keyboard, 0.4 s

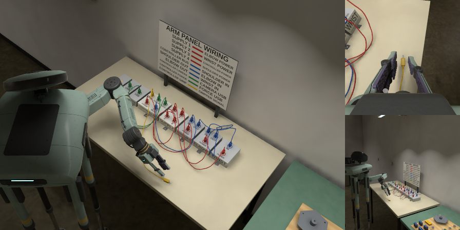R 38 1492 970, 62 73 -27, -45 5 -89, 28. Base. Camera 1586, 4 74 67, 100 -6 0

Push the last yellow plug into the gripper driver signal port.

> d4 f18 s3 k1 q1 j2
